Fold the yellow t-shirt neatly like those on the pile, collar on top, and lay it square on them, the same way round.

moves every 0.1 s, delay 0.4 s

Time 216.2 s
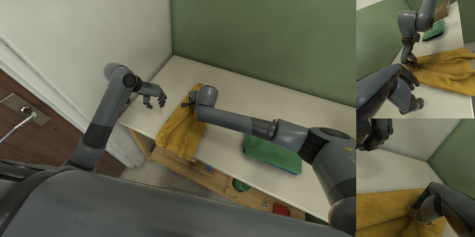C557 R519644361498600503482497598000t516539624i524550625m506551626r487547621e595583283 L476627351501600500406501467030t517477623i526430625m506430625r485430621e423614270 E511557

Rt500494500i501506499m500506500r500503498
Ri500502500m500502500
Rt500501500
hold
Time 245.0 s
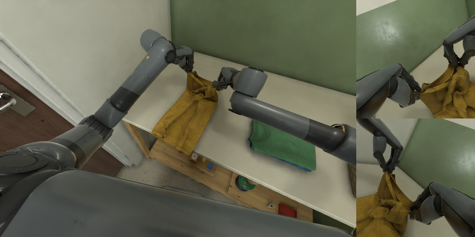C557 R545608361488595528509473596000t515537625i524551625m506553626r487548621e617573266 L513603384526596508433524430000t515460623i524447626m506453623r487452621e433600299 E511557

hold
hold
hold
L499500500
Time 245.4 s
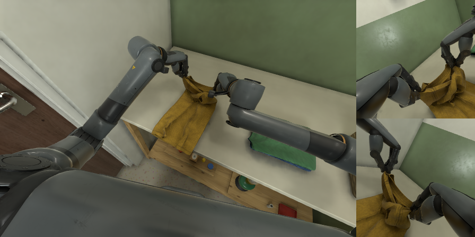C557 R541607354488594532508469595000t515537625i524551625m506553626r487548621e618575264 L508601376529595510432528433000t515460623i524447626m506453623r487452621e427604293 E511557

hold
hold
L500500499
hold
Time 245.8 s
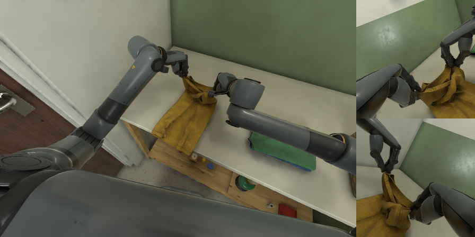C557 R541607354488594531508470595000t515537625i524551625m506553626r487548621e618575264 L508601376529595510432528433000t515460623i524447626m506453623r487452621e426603293 E511557

hold
hold
R500498500e502495500 L500498500
R500492500e502489500 L500492500500500499500e498491500
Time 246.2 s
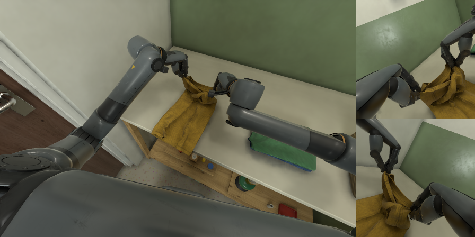C557 R541607354488594531508470595000t515537625i524551625m506553626r487548621e618575264 L507602376529595509432528433000t515460623i524447626m506453623r487452621e426603292 E511557

R500484500e501484499 L500484500e498483500
R500477499e501479499 L499477499e499478501
R500473499e501477500 L499473499e500477503
R500475500e501478500 L500474500e501478503
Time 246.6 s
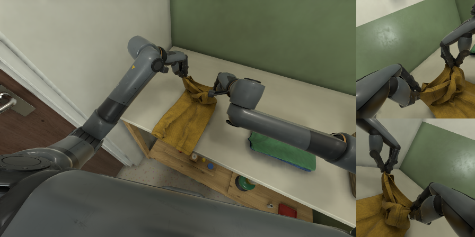C557 R541607354488594531508470595000t515537625i524551625m506553626r487548621e618575264 L507602375529595509432528433000t515460623i524447626m506453623r487452621e426604292 E511557

R500479500e500480500 L500479500e501480501
R500480500e500480499 L500481500e500480500
R500480500e500480499 L500481500e500479500
R500484500e500480499 L500484500e500480499
